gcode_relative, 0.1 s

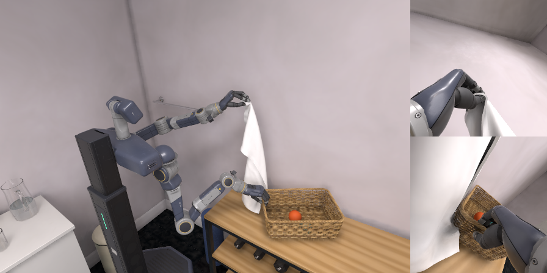R 414 -536 107, 21 -27 -94, 55 -76 34, 2, tips 16 41 122, 20 58 124, 4 58 123, -12 59 122, -28 61 110. L 494 -408 615, 57 -80 -21, -11 17 -98, 0, tips 14 -39 125, 21 -51 126, 3 -51 126, -12 -47 122, -28 -49 110. Camera -544 -1021 999, 68 60 -42, 63 -78 -8

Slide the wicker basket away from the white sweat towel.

T1 G91 G1 X0.0 Y0.0 Z0.0 A0.0 B0.0 C0.0 S0.0
